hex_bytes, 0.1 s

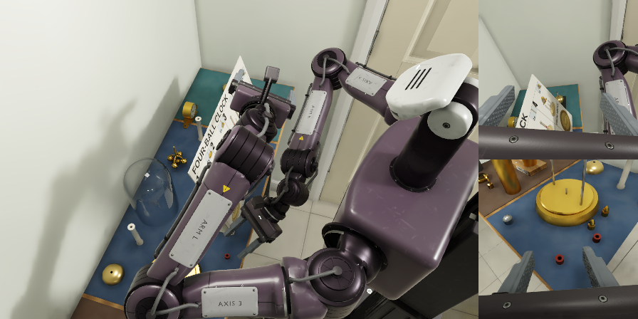R -14 954 388, -70 58 -42, -52 0 86, 61. L 56 594 607, 16 36 92, 92 27 -27, 110. Base. Camera 1017, 0 82 57, 100 0 0

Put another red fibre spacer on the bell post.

7E87FE81C800800800711800800800800800800000800800800
